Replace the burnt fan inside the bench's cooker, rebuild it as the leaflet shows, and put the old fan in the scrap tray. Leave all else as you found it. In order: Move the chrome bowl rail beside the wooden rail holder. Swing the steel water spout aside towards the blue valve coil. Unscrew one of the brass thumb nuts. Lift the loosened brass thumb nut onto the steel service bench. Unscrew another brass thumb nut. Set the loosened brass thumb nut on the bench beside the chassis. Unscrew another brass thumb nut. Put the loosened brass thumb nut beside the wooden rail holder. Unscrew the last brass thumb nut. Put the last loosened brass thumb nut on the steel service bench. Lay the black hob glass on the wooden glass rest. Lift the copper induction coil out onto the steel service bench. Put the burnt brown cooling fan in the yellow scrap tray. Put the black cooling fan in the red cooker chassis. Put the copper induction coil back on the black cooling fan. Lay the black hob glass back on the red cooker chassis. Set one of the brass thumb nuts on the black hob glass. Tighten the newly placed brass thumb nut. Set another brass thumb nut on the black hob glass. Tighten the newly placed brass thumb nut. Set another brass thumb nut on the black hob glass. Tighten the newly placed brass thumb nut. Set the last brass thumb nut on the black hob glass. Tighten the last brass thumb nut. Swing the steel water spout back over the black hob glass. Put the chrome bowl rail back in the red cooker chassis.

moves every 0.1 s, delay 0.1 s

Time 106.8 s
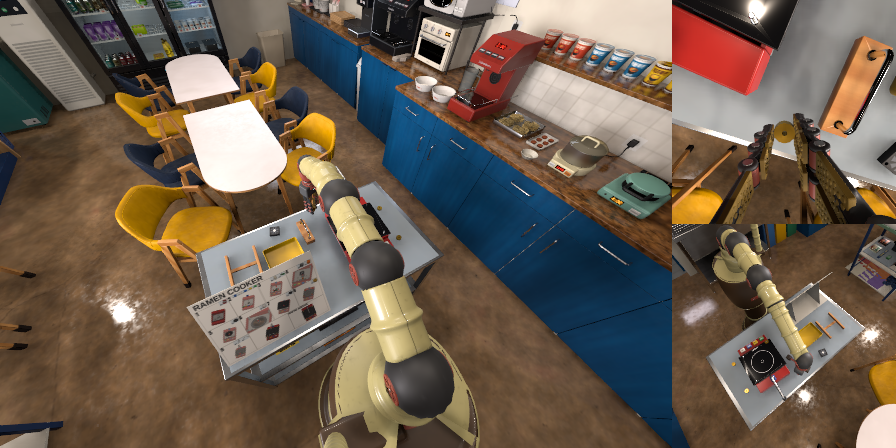C554 R465741448501600501424502435024e498627358 E481553

R502525500500521500500
R500521499500509500500
R500513498
R500505497501500501520
R501500497
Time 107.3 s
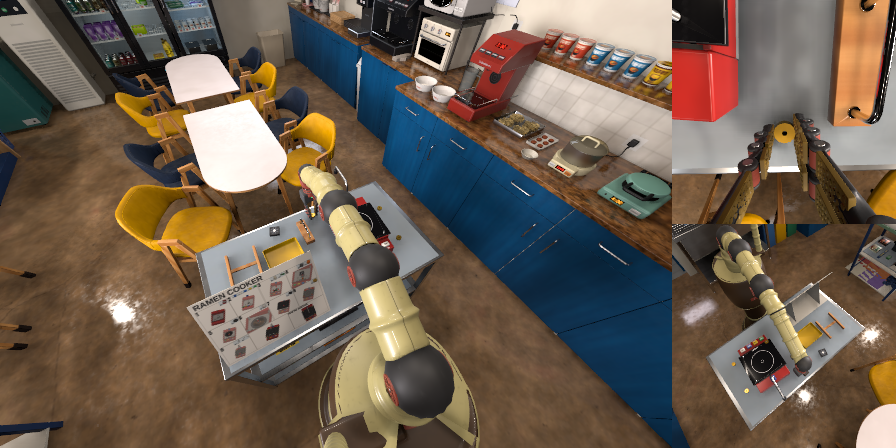C554 R464751448501600501413501452024e498636359 E481553

hold
hold
hold
hold
hold
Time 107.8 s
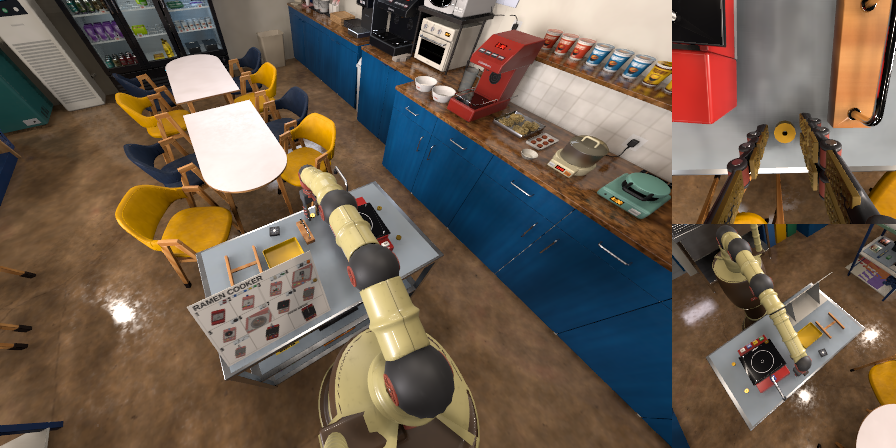C554 R464751448501600501413501451044e497636359 E481553

hold
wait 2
R502498499
R502496499500501500500
R501485498500504500500e500507499
R501472497500510500500
